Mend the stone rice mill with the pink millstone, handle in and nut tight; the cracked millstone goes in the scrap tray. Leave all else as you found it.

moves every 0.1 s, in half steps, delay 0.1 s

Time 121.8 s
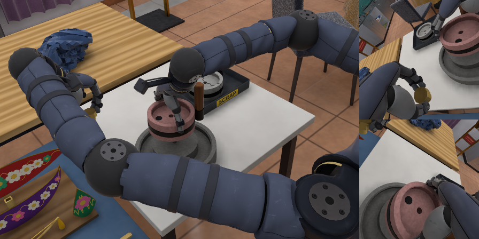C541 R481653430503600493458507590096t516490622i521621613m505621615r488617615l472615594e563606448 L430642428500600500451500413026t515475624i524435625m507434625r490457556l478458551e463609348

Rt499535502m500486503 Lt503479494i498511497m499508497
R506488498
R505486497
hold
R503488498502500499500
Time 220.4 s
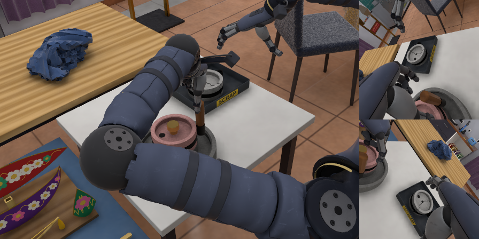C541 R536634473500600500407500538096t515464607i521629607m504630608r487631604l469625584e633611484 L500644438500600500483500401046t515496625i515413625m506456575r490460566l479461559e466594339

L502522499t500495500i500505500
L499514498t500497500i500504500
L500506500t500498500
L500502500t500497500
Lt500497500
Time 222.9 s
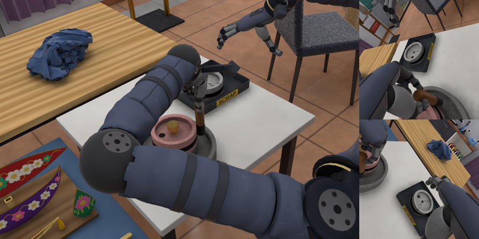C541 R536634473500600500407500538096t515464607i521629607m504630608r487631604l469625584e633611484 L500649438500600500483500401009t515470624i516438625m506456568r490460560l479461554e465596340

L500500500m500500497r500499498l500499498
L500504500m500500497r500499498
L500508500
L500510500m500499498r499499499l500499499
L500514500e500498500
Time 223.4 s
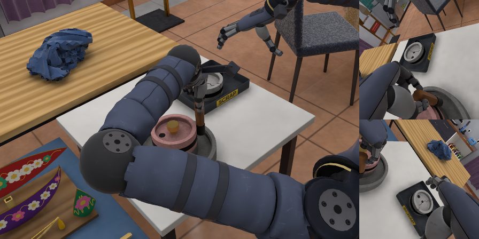C541 R536634472500600500407500538096t515464607i521629607m504630608r487631604l469625584e633610484 L500650438500600501483500401009t515470624i515438625m506456564r490459557l479460552e465597340

L499514498
Lr500499499l500499499
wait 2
L497508499
L497504499
L499502498
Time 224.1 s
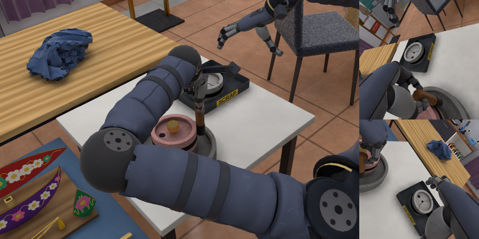C541 R536634472500600500407499538096t515464607i521629607m504630608r487631604l469625584e633611484 L500650438500600501483500401009t515470624i515438625m506455563r490458556l478458551e466596340

L499498498
L500496500
L500496500
hold
hold
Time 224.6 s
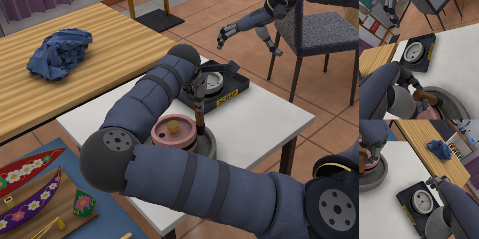C541 R536634473500600500407500538096t515464607i521629607m504630608r487631604l469625584e633610484 L500649438500600500483500401009t515470624i515438625m506455563r490458556l478458551e466596340

hold
L500492500
L500486500
L502482499
L502480499
L500478500
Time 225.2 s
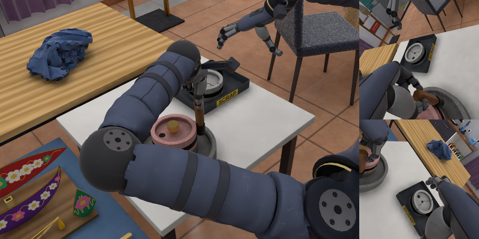C541 R536634473500600500407500538096t515464607i521629607m504630608r487631604l469625584e633610484 L500647438500600500483500401009t515470624i515438625m506455563r490458556l478458551e466595340

L500478500
L500482500
L500486500
L500492500
L500496500
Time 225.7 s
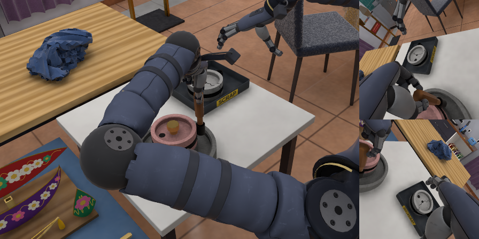C541 R536634473500600500407500538096t515464607i521629607m504630608r487631604l469625584e633610484 L500642438500600500483500401009t515470624i515438625m506455563r490458556l478458551e466594339

hold
hold
L502506499
L502512499
L499516498
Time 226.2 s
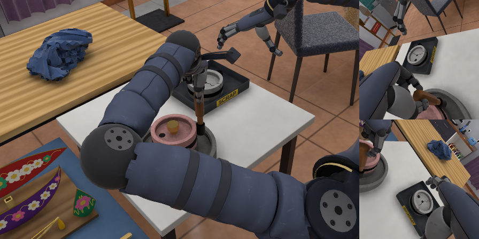C541 R536634473500600500407500538096t515464607i521629607m504630608r487631604l469625584e633610484 L500642438500600500483500401009t515470624i515438625m506455563r490458556l478458551e466594339

L497516499e499500498
L500516500
L503514501
L502516499
L500516500
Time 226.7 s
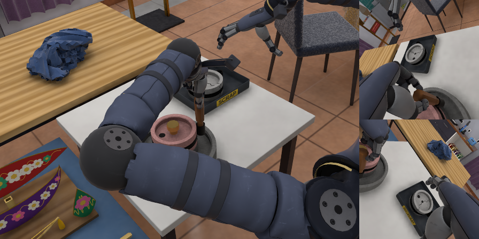C541 R536634473500600500407500538096t515464607i521629607m504630608r487631604l469625584e633610484 L500646438500600500483500401009t515470624i515438625m506455563r490458556l478458551e466595340

L499514498
L499514498
L500512500
L500512500
L500514500
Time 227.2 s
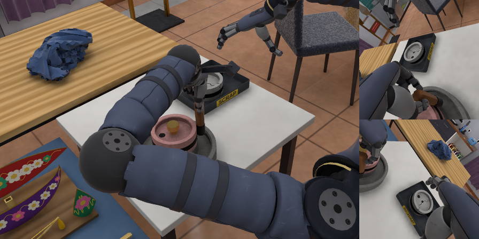C541 R536634473500600500407500538096t515464607i521629607m504630608r487631604l469625584e633610484 L500650438500600500483500401009t515470624i515438625m506455563r490458556l478458551e465596340

L499516498
L497516499
L497516499
Lt501477488r500499500
L486506497500498500500i505525485
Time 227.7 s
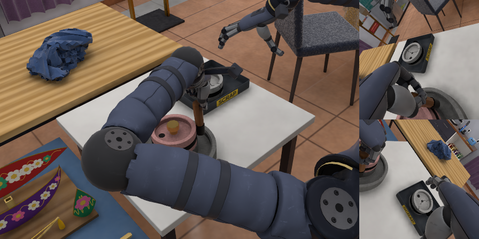C541 R537634473499600500407499538096t515464607i521629607m504630608r487631604l469625584e633610484 L502651438500600500482500402000t519457620i517449622m506455563r490458556l478458551e465597340

Lt496506505i499494504m500502512r500502510l501503509
L486506500t496505505
Lt496503503i499497502
L488500500t496497501i500503501
L488494500
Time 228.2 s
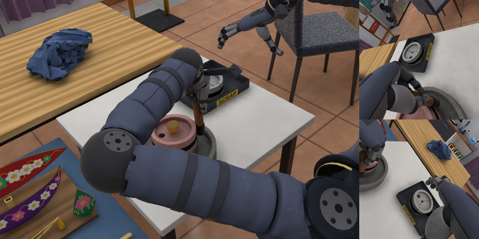C541 R536634473499600500407499538096t515464607i521629607m504630608r487631604l469625584e633610484 L501651438501600500483500401000t519462625i517444625m506457574r490460566l479461559e465597340

L489490502i500505500
L489490502t498482493i502519492m500500498r500500499l500500499
L491490501t500470486i505532485m500500497r500500497l500500497
L488490500t502461477i509540475m500500497l501500497
Li509538476m500500497r500500497
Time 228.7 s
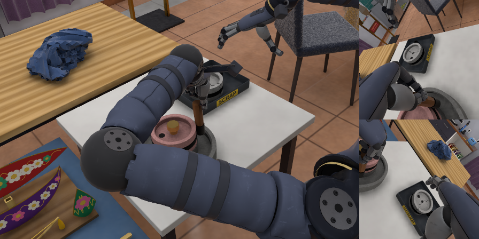C541 R536634473499600500407499538096t515464607i521629607m504630608r487631604l469625584e633610484 L502649438501600500483500401000t519455624i516447626m506457572r490460564l479461558e465596340

Lt501466479m500500497r500500497l501499498
Lm500500497l500500498
Lm500500497r500500497l500500498
Lm500500497l500500498
L498498497m500500497r500499497l500499498
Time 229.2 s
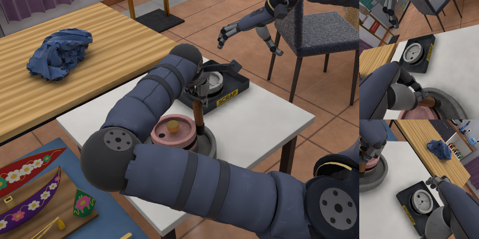C541 R536634473499600500407499538096t515464607i521629607m504630608r487631604l469625584e633610484 L501649438501600500483500401000t521453623i516447626m506457568r490460560l479461554e465596340

L507496496m500500497l500499498e504488500
L510488496r500499498l500499498
L510480496m500499498r500499498
L506474499l500499499
L500472500m500499499r499499499
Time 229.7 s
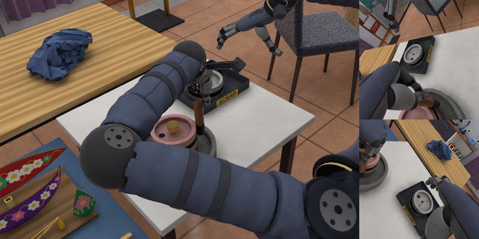C541 R536634473500600500407500538096t515464607i521629607m504630608r487631604l469625584e633610484 L503646437500600500484500401000t522454623i516448626m506456564r490458557l479459551e466594340

L498480501m500499499r499498499
hold
Lr500499500
hold
L500500500t499468481i508537477
L494496502t497481489i505524487m500501503r500501502l500501501
L488492503t494508499i500497498m500502507r500501503l500501503
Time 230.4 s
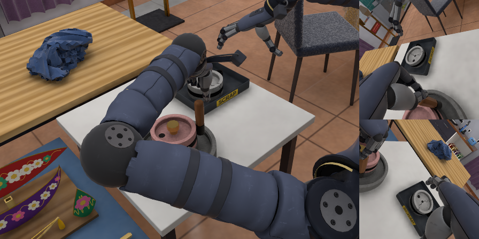C541 R536634473500600500407500538096t515464607i521629607m504630608r487631604l469625584e633610484 L503643437500600500483500401000t522454623i516448626m506455563r490457556l478458551e467593340

L485496502t493528501i498477500m500501507r500502508l501503506
L487500501t494528501i498475500r500502507l501502507
Li499480501m500500502
Lm500500502r500500502
Lt500503500m500500504r500500502
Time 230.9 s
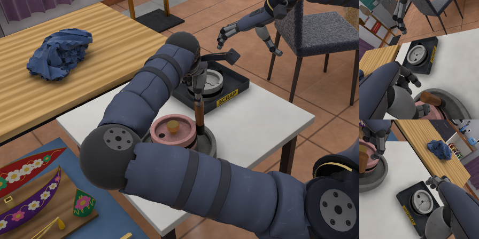C541 R536634473500600500407500538096t515464607i521629607m504630608r487631604l469625584e633610484 L500642438500600500483500401026t515481624i515424625m506456570r490460564l479461559e466594339

hold
L500502500
L500506500
L500512500
L499518498
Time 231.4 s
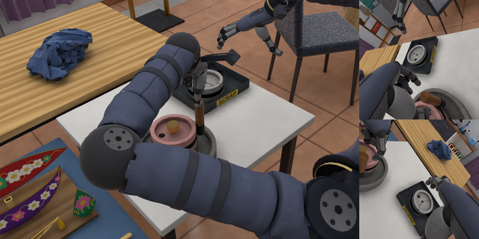C541 R536634473500600500407500538096t515464607i521629607m504630608r487631604l469625584e633610484 L500643438500600500483500401030t515484624i515423626m506456574r490460566l479461559e466594339

L499522498
L500524500e500502500
L500522500
L500516500
L498512501
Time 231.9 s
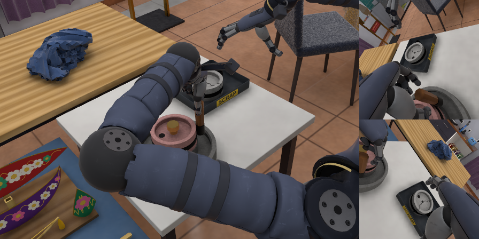C541 R536634473500600500407500538096t515464607i521629607m504630608r487631604l469625584e633611484 L500649438500600500483500401030t515484624i515423626m506456574r490460566l479461559e466595339

hold
L500502500
hold
hold
Lt501495501i500505500
hold
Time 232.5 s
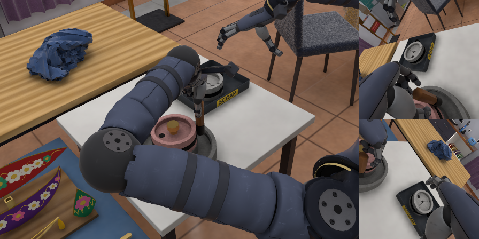C541 R536634473500600500407500538096t515464607i521629607m504630608r487631604l469625584e633610484 L500650438500600500483500401030t515484624i515423626m506456574r490460566l479461559e466596340

Lt500495500i500506500
Lt500494500i500506500
Li500506500
Lt500496500i500506500
Lt500495500i500506500
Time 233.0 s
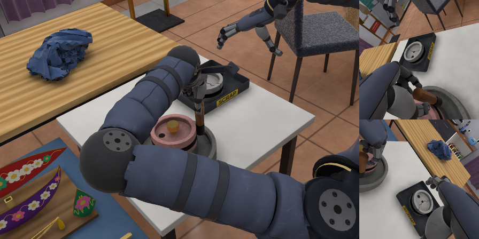C541 R536634473500600500407500538096t515464607i521629607m504630608r487631604l469625584e633610484 L500650438500600500483500401017t515476625i515432626m507456574r490460566l479461559e466596340

Lt500495500i500506500
Lt500495500i501506500
Lt500492498i501509497r500500499
Lt502476491i504524490m500500497r500500497l500499498
Lt504463483i507536481l501500497
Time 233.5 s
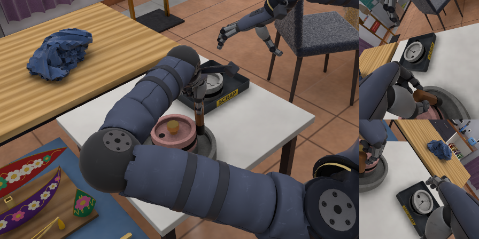C541 R536634473500600500407500538096t515464607i521629607m504630608r487631604l469625584e633610484 L500650438500600500483500401011t515473625i515437626m507456574r490460566l479461559e466596340

Lt505460480i508538478m500500497r500500497l501500497
Lt505460480i508539478m500500497r500500497l501500498
Lm500500497r500500497l500500498
Lt504461481m500500497r500500497l500500498
Lm500500497r500500497l500500498
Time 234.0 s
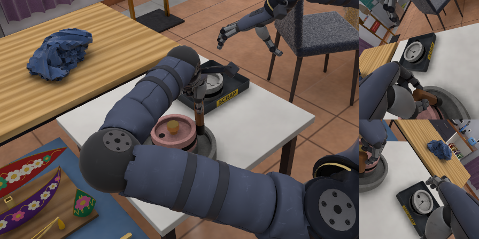C541 R536634473500600500407500538096t515464607i521629607m504630608r487631604l469625584e633610484 L500650438500600500483500401008t516470624i516438625m507456569r490460561l479461555e466596340

hold
L499496498t505461481m500500497r500499497l500499498
L499494498
Lm500500497
hold
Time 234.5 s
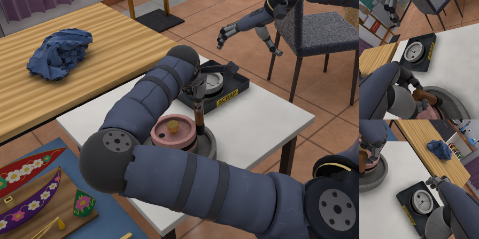C541 R536634473500600500407500538096t515464607i521629607m504630608r487631604l469625584e633610484 L500650438500600500483500401008t515470624i516438625m507456565r490459557l479460552e466596339

Lm500499498r500499499l500499499
hold
L502498499
L502492499r499498499l500499500
L502486499
L500482500
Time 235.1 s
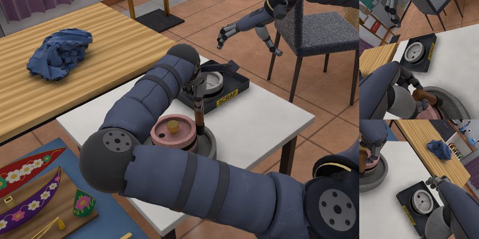C541 R536634473500600500407500538096t515464607i521629607m504630608r487631604l469625584e633610484 L500649438500600500483500401009t515470624i516438625m507455563r490457556l478458551e466596339

L500480500
L500478500
L500478500
L502482499
L502486499
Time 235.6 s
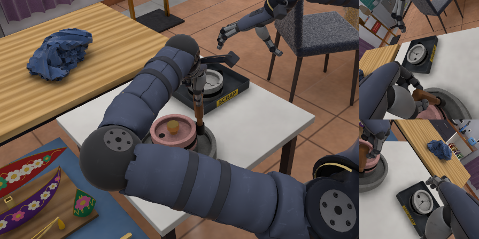C541 R536634473500600500407500538096t515464607i521629607m504630608r487631604l469625584e633610484 L500643438500600500483500401009t515470624i516438625m507455563r489457556l478458551e466594339

L500490500
hold
hold
hold
L499502503497500499500
L499506503496500500500
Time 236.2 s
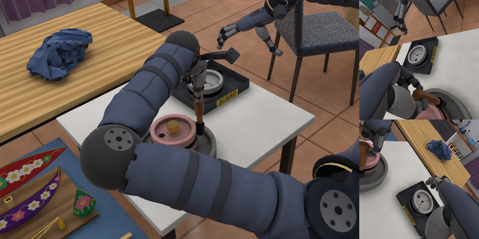C541 R536634473500600500407500538096t515464607i521629607m504630608r487631604l469625584e633610484 L500642438500600500483500401009t515470624i516438625m507455563r489457556l478458551e466594339

L499508503
L501510502
L502512499
L502514499
L500514500e500500500
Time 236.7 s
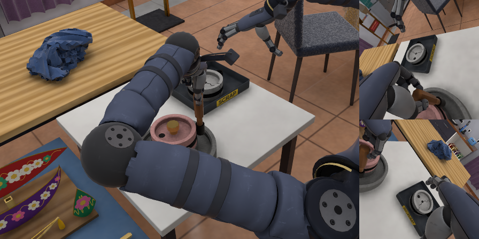C541 R536634473500600500407500538096t515464607i521629607m504630608r487631604l469625584e633610484 L500644438500600498483498401009t515470624i516438625m507455563r489457556l478458551e466594341

L498516501
L500516500t506461481
L500516500
L500514500
L500512500
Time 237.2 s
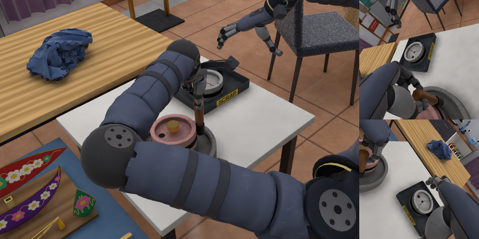C541 R536634473500600500407500538096t515464607i521629607m504630608r487631604l469625584e633610484 L500648438500600498483498401009t515470624i516438625m507455563r489457556l478458551e466595341

L499510498
L499508498
L499506498
L499510498
hold
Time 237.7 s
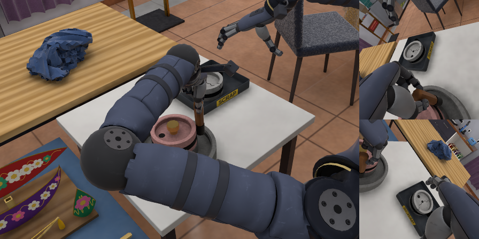C541 R536634473500600500407500538096t515464607i521629607m504630608r487631604l469625584e633610484 L500650438500600499483499401009t516470624i516438625m507455563r489457556l478458551e466596341

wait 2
L497506499
L499502498
L500500500
L500498500
L500496500
